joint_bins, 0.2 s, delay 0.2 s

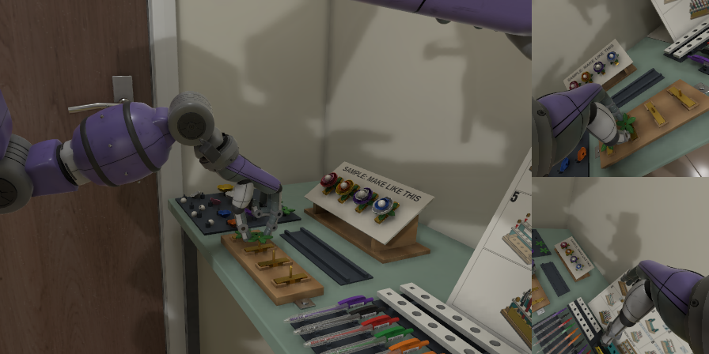R joints 89 43 -38 115 64 -102 35, 493 -163 372, 0 0 -100, 95 30 0, 96, tips 15 -12 123, 21 106 124, 4 106 125, -13 107 122. L joints 25 23 -18 115 13 -76 19, 457 161 40, 0 0 -100, -99 13 0, 12, tips 15 -27 124, 15 -64 126, 7 -44 71, -10 -40 63. Torso joints 480. Base. Camera 83 -458 339, 51 82 -27, 85 -53 1

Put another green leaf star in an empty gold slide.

128 128 128 128 128 128 128 255 128 128 128 128 128 128 128 128 128 128 128 128 128 128 128 127 128 129 128 0 128 128 128 128 128 128 128 128 128 128 128 128 128 128 128 128
